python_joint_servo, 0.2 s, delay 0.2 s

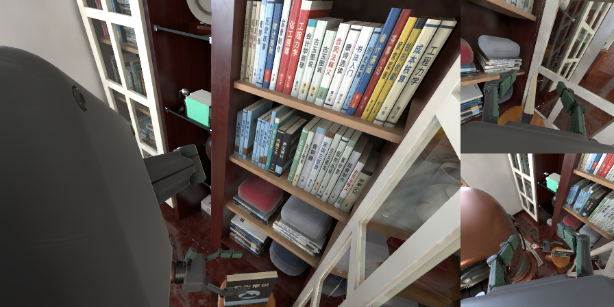R joints -19 84 87 135 -40 82 -8, 218 -231 1273, 47 62 -63, 86 -49 16, 100. L joints 31 9 -82 67 -85 -35 -56, 468 -247 681, 69 -70 -16, -71 -70 0, 100. Torso joints 355. Camera 171 -389 1421, 64 46 -61, 62 -78 6
right.servo_j([-0.329, 1.470, 1.525, 2.365, -0.693, 1.427, -0.140])
right.gripper.move(0.100)
left.servo_j([0.538, 0.154, -1.437, 1.176, -1.484, -0.611, -0.977])
left.gripper.move(0.100)
torso.move(0.355)

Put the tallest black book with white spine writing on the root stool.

right.servo_j([-0.329, 1.470, 1.525, 2.365, -0.694, 1.428, -0.139])
left.servo_j([0.472, 0.256, -1.415, 1.445, -1.329, -0.626, -1.243])
left.gripper.move(0.110)
